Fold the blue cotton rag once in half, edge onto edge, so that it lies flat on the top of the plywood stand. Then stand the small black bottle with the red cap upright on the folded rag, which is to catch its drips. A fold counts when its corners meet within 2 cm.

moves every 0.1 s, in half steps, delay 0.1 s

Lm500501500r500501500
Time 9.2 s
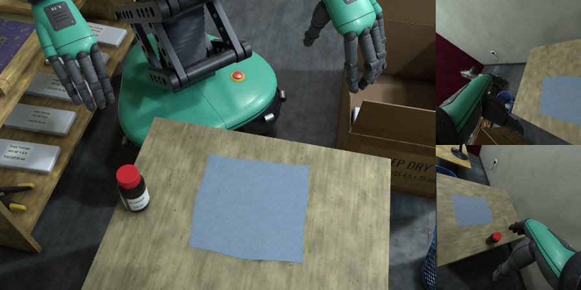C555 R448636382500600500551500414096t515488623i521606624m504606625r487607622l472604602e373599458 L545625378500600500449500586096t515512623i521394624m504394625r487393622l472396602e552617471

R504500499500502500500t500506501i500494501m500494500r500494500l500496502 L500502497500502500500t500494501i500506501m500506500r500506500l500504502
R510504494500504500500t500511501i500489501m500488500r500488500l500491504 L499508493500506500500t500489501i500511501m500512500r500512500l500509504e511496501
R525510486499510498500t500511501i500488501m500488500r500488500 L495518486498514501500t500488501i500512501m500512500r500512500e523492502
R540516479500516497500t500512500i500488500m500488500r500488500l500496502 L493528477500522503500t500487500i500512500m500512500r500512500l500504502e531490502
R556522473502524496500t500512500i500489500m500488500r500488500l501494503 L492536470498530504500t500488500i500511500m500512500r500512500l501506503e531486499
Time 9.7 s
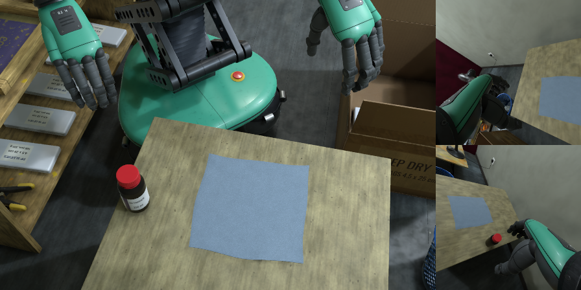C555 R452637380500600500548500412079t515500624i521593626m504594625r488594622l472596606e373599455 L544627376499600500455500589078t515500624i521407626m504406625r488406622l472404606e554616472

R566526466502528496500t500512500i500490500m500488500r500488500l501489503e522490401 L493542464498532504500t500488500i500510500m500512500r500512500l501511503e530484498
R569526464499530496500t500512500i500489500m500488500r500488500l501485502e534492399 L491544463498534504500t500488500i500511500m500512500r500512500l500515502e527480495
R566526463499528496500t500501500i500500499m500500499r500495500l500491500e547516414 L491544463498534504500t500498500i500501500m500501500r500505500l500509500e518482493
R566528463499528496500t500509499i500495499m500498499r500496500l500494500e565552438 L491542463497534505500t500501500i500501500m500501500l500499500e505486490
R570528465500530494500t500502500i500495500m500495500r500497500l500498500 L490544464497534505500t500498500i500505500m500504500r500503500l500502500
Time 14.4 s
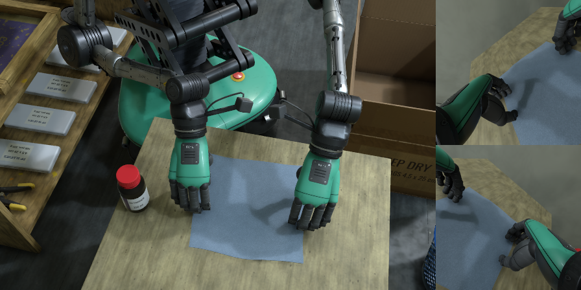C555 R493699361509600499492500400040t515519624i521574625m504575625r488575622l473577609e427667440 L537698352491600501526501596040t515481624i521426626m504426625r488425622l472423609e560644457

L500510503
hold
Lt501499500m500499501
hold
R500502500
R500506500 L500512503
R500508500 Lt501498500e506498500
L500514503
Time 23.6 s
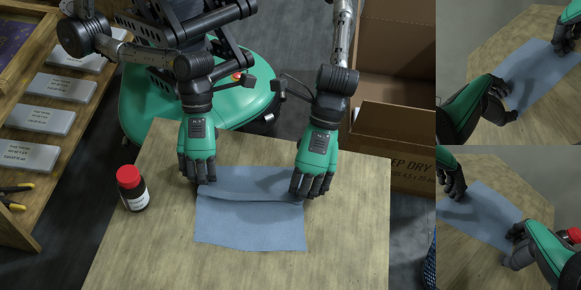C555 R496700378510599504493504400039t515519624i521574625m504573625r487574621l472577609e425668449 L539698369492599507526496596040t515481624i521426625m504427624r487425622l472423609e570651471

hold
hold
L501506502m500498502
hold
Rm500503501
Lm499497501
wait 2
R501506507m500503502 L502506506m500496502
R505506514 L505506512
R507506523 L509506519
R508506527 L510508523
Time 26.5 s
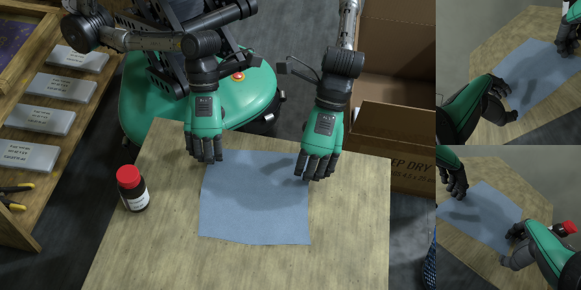C555 R499695388510599504493505400040t515519624i521574625m504574626r487574621l472577609e426668454 L543694377492599507526495596040t515481624i521426625m504426626r487425622l472423609e575653479

R488484428496494501500e500498452 L490484440494494500500
R487486424496494501500 L488484434494494500500
R488486428494494500500 L487486440496494501500
R489488438494496500500 L491486450496494501500
R492492457 L494492466
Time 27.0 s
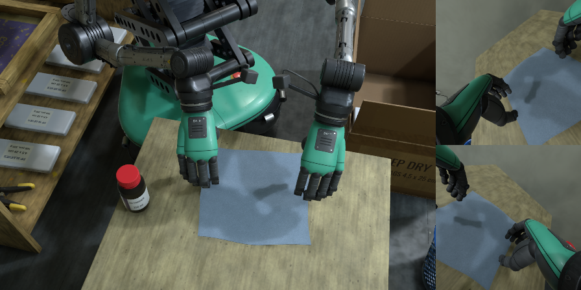C555 R497692370509600501498501400040t515519624i521574625m504574625r487575621l472577609e427668444 L540690363491600503522499598040t515481624i521426625m504426625r487425622l472423609e570649468

R496496480497498500500 L498496483497498500500
L500500497497500500500
hold
L498498501
hold
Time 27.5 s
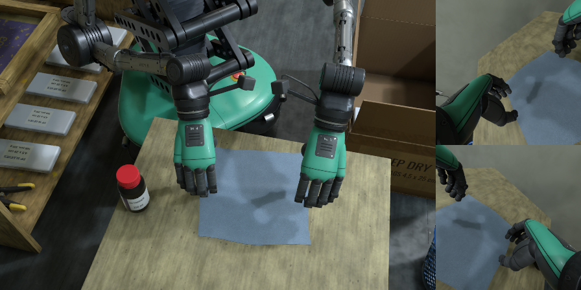C555 R496691366509600499499499400040t515519624i521574625m504574625r487575621l472577609e427667441 L540689359491600501521501598040t515481624i521426625m504426625r487425622l472423609e568647465

hold
R500504500t500505500i500495500m500496500r500495500l500496500 L500504503t500495500i500504500m500505500r500505500l500505500
R500510500 L501510504
R498516501t500505500i500495500m500496500r500496500l500495500 L501516504t500495500i500504500r500505500l500505500
R498518501i500499500m500499500r500498500 L501520504t500499500i499500500m501500500l500502500
R497520500t500507499i500497500m500499500 L500520506t500495499i500502500m500501500
R499520498t500501500i500499500 L498520504t500500499i500499500m500499500e503502503
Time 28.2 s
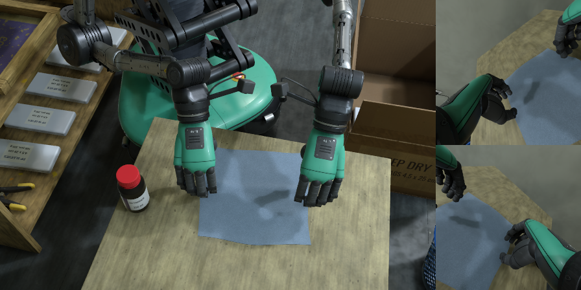C555 R496694366509600499499499400029t515525624i521569625m504570625r487569621l472571609e426667442 L540692360491600501521501598031t515476624i521430625m504431625r487431622l472429609e568648466

R500518500t500504499i500497500m500498500 L500516503t500496499i500502500m500501500
R500516500t500497500i500501500 L500514500t500501500
R498514501 L501514502t500499500i500501500
R500512500 L500514500t500495500i500502500m500501500
R500510500 L500512500t501493499i500503499m500502499
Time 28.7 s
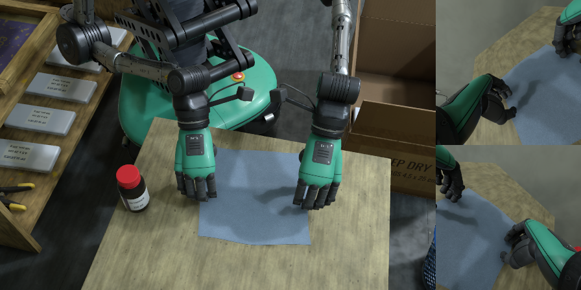C555 R495698366509600499499500400026t515526624i521568625m504568625r487569621l472571609e426667443 L540697361491600501521501598027t515474623i521431625m504431625r487431622l472429609e568649466

R500510500 L500508500t501493499i500504499
R500508500 L500508500t500505501i500499500m500499500
R500508500 L500508500
hold
Rm500501501 Lt499505501i500499501m500498502
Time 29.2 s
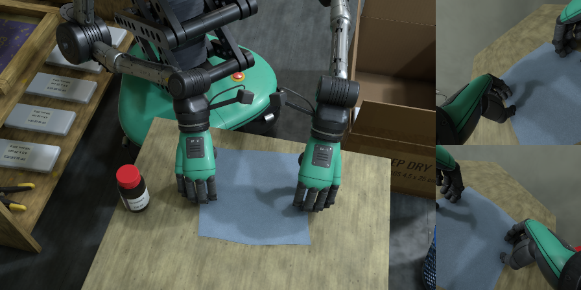C555 R495700366509600499499499400027t515525624i521568625m504568625r487569621l472571609e426667443 L540699360491600501521501598021t516470623i521433625m504433624r487431622l472429609e567649466

Rt500502500i500499500r500496500l500495500 Lt499506501
Rt500507499i500496499m500500501r500495500 Lt499506501
Rt501509498i500495499m500499500 Lt499506501
Rr500497500l501498500 Lt500503501i500503500m500499501r500502500l500502500
Rm500498500l500498500 Lt500498501i500506500m500504501r500505500l500505500
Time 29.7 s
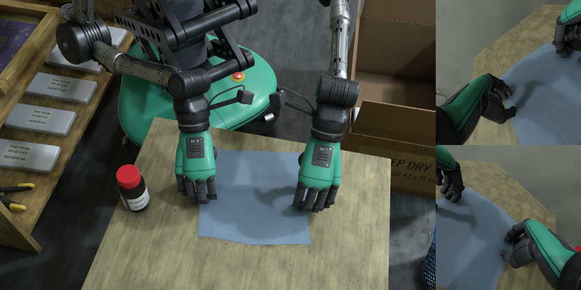C555 R495700366509600499499499400018t516532623i521564624m504567624r487564621l472566609e425667443 L540698360491600501520501598025t515473624i521432626m504434625r487431622l472429609e567649466

Rt500502500i500499500l500498500 Lt500497501i500506500r500505500l500505500
Ri500499500r500499500 Lt500496500i500506500m500504500r500505500l500505500
Ri500498500m500499501r500499500l500499500 Lt500494500i500506500m500505500r500505500l501505500
Rt500502500r500498500l500499500 Lt500494500i500506500m500505500r500505500l501505500
Ri500498500m500499501l500498500 Lt500494499i500507499m500505500r500505500l500505500
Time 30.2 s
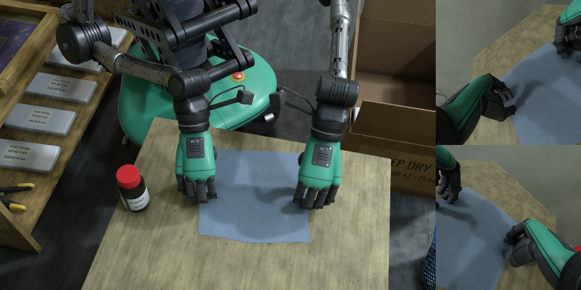C555 R495701366509600499499499400013t516535622i521562624m504564624r487562621l472564609e425667443 L540698360491600501521501598013t515469625i521441626m504440625r487439622l472437609e567649466

Rt500502500m500499501r500498500 Lt500494499i500507499m500505500r500505500l500505500
Ri500498500m500499501l500498500 Lt500494500i500506500m500504501r500505500l500505500
Rt500502500m500499501r500498500 Li500505500m500504501r500505500l500505500
Ri500498500m500499501l500498500 Lt500494500i500506499m500505500r500505500l500505500
Rt500502500m500499501r500498500 Lt499492499m500506499r500505500l500505500
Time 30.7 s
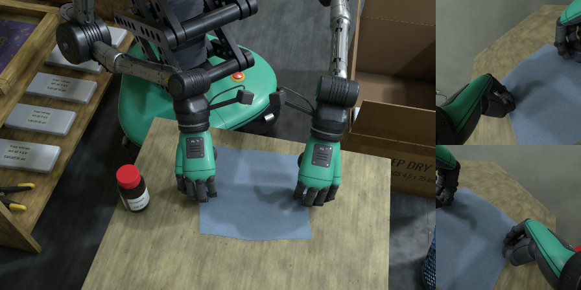C555 R495700366509600499499499400008t516538622i521559624m504562624r487559621l472561609e425667443 L540698360491600501521501598001t516464625i521449626m504447626r487447622l472445609e567649466

Ri500498500m500499501l501498500 Lt499496499m500505500r500505500l500505500
Rt499502500m500499501r500498500 Lt500492498m500500499
Ri500498500m500499501l500498500 Lt500488496i499507497m500501499
Rt500502500m500499501r500498500 Lt501486495i499508497
Ri500498499m500499500r500498500l500498500 Lm500502499
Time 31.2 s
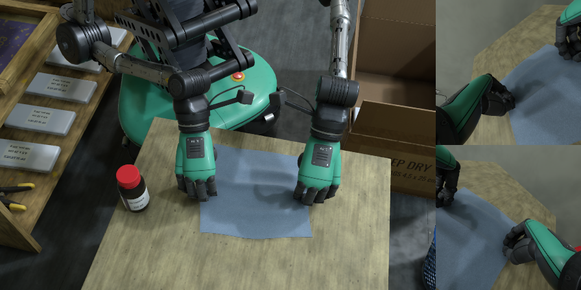C555 R495700366509600499499499400002t516540622i521557624m505559624r487557621l472558609e425667443 L540698360491600501521501598000t516461625i521449626m504450625r487453622l472451609e567649466

Rt500502499m499499500
Ri500498500r500498500
Rm500499501r500499500l500499500
R498504501
Rt500501500
hold
Rr500499500l500499500
Rt499496503i500499501m499500502r500496500l500496500
Rt499498503i500498501m499499502r500495500l500494500
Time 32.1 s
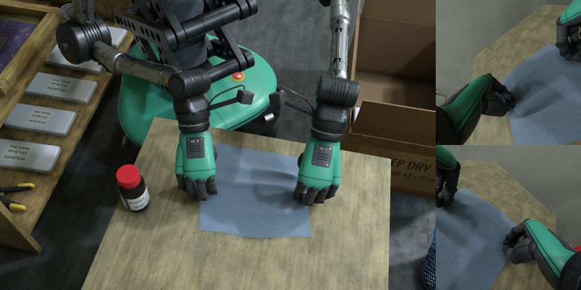C555 R495701366509600499499499400000t516542622i521554624m505556623r487554621l472556609e425667443 L540698360491600501521501598000t516461625i522449626m504451625r487453622l472451609e567649466

Rt500500502i500497501m500498502r500495500l500494500
Rt500504500i500495500m500497501r500496500
Rt500506500i500494499m500496501
Rm500496501
R498506501t500506499m500496500 L501506502
